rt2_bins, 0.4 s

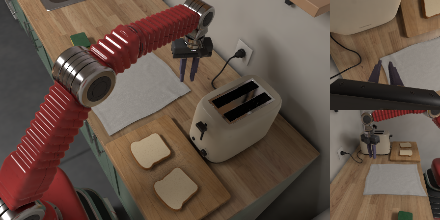R 686 164 86, -1 -1 -100, -90 43 1, 26. Camera 180 -397 891, 36 48 -80, 84 -54 5

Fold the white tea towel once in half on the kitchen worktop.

0 131 128 124 128 128 128 202
